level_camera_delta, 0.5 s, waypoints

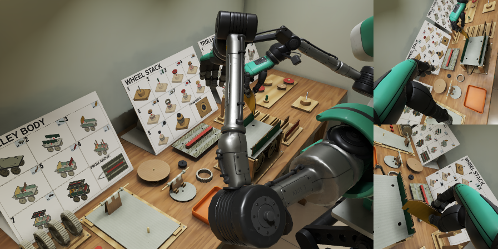R 228 600 1106, -12 99 -1, -98 -12 -18, 0, tips 15 38 124, 24 53 125, 6 54 125, -10 42 59, -22 41 53. L 91 399 732, 0 100 0, 13 0 -99, 96, tips 15 12 123, 21 -106 124, 4 -106 125, -13 -107 122, -28 -104 102. Base. Camera 812, 0 55 83, 100 -1 0

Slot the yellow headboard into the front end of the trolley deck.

R462501359500432498499t500507498i499496499m500497498r500500500l501499500 L500500500 B500500500
